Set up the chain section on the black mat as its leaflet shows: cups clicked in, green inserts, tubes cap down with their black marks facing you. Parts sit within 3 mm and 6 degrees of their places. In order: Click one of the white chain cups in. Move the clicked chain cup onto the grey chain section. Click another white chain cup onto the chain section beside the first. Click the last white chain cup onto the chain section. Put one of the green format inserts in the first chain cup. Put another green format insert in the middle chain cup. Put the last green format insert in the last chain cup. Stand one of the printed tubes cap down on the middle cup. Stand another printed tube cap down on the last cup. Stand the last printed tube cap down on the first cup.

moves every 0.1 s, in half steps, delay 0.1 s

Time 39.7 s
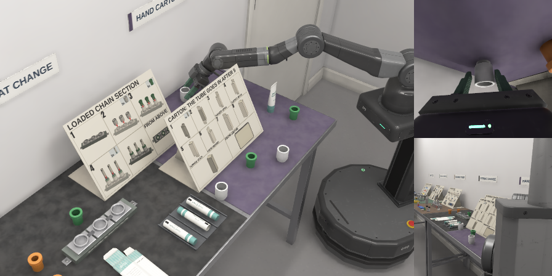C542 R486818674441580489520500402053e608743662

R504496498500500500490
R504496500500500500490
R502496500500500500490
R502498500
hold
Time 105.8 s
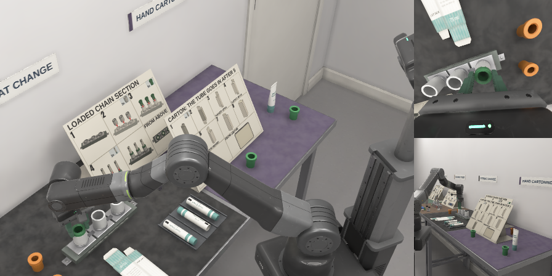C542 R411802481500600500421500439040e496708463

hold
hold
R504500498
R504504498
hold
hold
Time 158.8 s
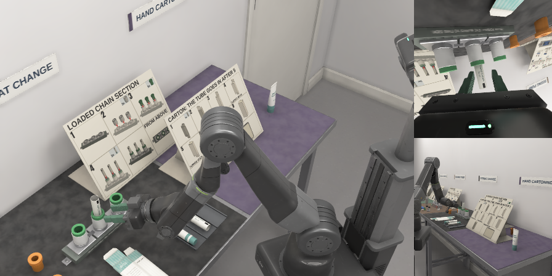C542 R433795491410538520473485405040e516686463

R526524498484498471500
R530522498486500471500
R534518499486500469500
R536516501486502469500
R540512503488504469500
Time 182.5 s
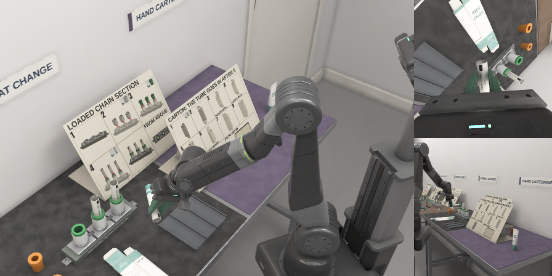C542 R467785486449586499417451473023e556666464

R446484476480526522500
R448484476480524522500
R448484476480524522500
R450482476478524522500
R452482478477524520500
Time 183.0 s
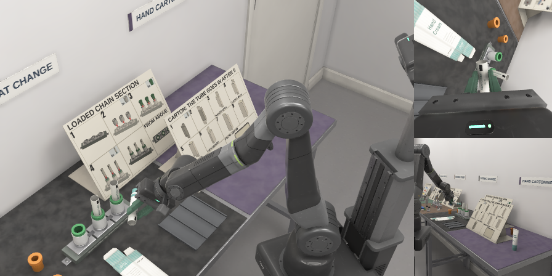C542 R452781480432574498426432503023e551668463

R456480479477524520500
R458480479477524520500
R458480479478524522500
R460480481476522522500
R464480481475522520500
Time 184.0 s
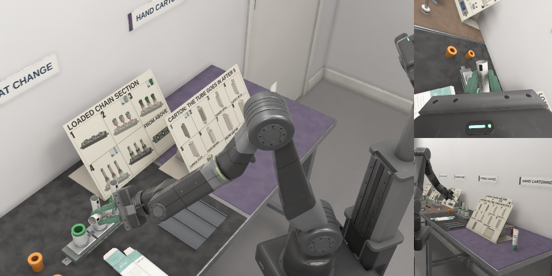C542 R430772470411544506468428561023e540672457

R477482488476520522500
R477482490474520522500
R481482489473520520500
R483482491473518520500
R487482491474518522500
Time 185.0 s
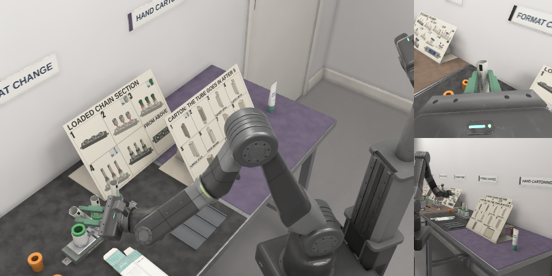C542 R420763465404515525519465592023e530678450

R475522538476520522500
R472534552478520522500
R474536554479518520500
R484532547483514515500
R491526535489510511500
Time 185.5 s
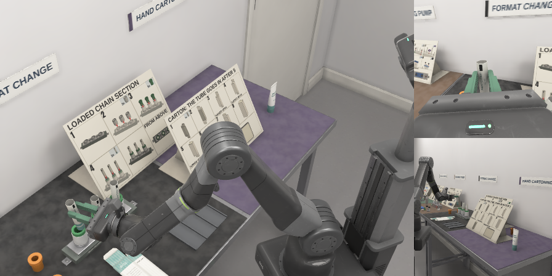C542 R412770476408503539539492592023e516687450

R492518525493506509500
R497508512
hold
hold
R502498500
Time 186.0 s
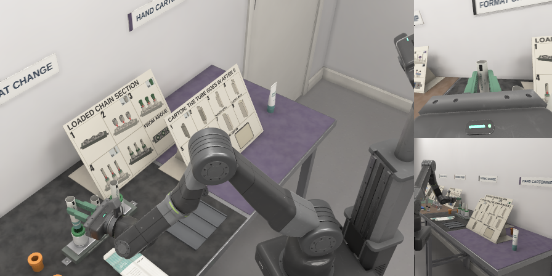C542 R410774482410500544544500590023e510692451

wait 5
R502500498
R504504498
R504510498
R502514498
R502514498
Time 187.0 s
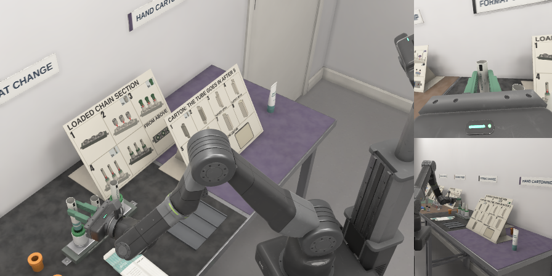C542 R410776482410500544544500590023e509693450

R504514500
R504514500
R502514500
R502510500
R502506500
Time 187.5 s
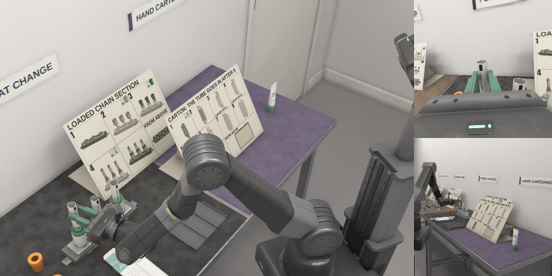C542 R410780481410500544544500590023e507696450

hold
hold
hold
R502502500
R502506500
R502512500
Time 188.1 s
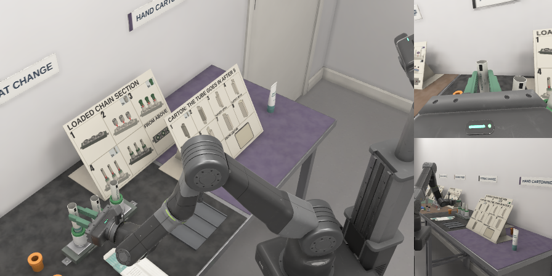C542 R410782481410500544544500590023e506697450

R504516500
R504520500
R502520500
R502518500
R502516500
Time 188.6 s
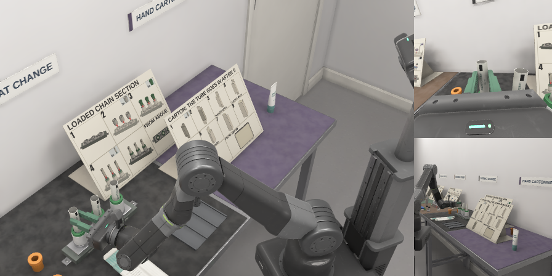C542 R410787482410500544544500590023e503700449

R502516500
R502514500
R504510500
R504508500
hold
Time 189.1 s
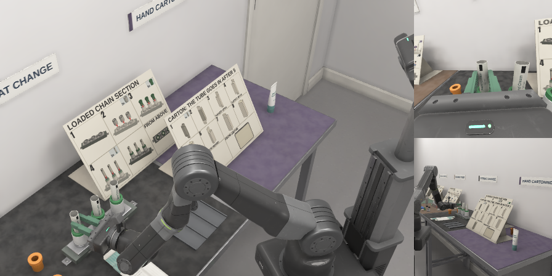C542 R411791482410500544544500590023e500704449

R502502500
hold
hold
hold
R502500500500500500522
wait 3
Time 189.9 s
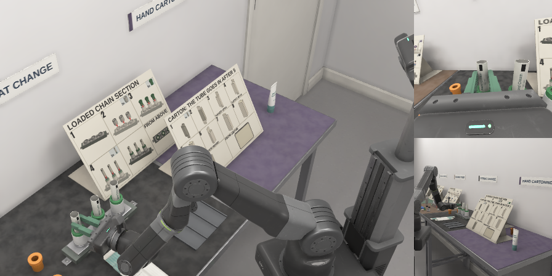C542 R411791482410500544544500590034e499704449

R502496500
hold
hold
hold
R513496493
R525490486
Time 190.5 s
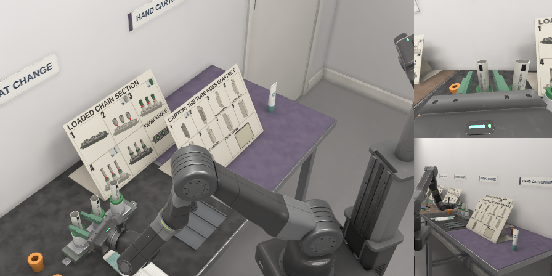C542 R410791482410500544544500590045e500704449

R538484479
R550478476500500500514
R560468473
R564460471500502500535
R564452471
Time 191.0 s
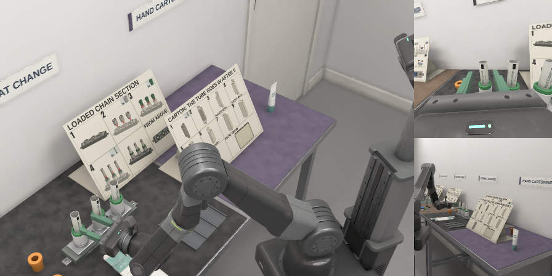C542 R421787476410500543543500590045e506698445

R564444471500500502540
R566440471500500502537
R564442471500500500525
R546456478
R527472486
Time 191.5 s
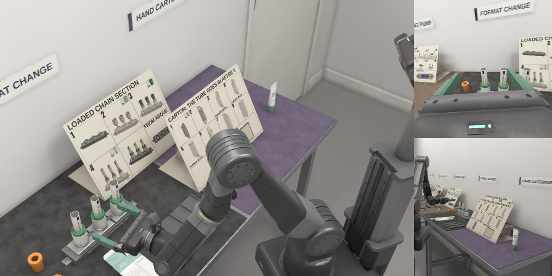C542 R438772468410500544544500590110e523684441

R512488495
hold
hold
hold
R502498500
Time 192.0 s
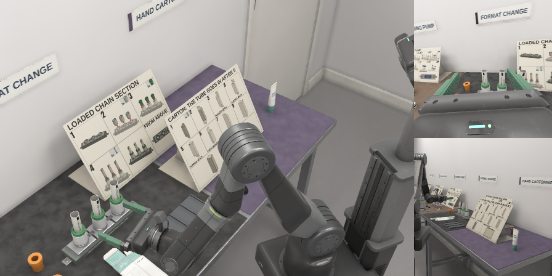C542 R442769466410500544544500590110e528680441

hold
hold
hold
hold
hold
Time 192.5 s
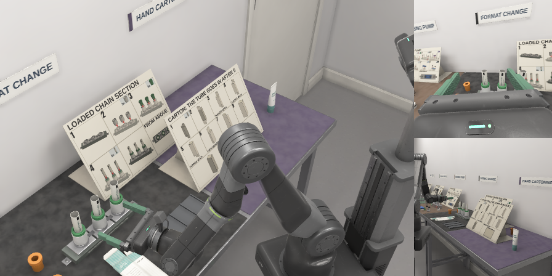C542 R442769466410500544544500590110e528680441

hold
hold
hold
hold
hold
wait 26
done
